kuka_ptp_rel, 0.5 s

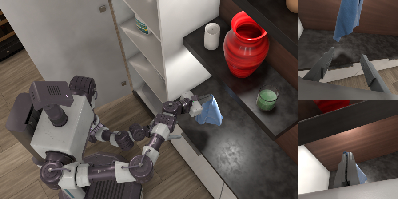R joints 89 -9 -90 74 -19 -43 -77, 655 302 450, 75 60 -27, 63 -78 0, 2. L joints -6 -8 -23 124 62 -35 -36, 503 223 200, 83 38 -41, 41 -91 0, 70. Torso joints 675. Camera 685 -598 2037, -17 46 -87, 98 19 -9

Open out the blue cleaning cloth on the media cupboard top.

R: PTP_REL {A1 -0.02, A2 -0.09, A3 -0.03, A4 -0.09, A5 0.03, A6 -0.01, A7 -0.02}
R: GRIP(0.0)
L: PTP_REL {A1 0.09, A2 -0.33, A3 0.06, A4 -0.01, A5 0.40, A6 0.18, A7 -0.53}
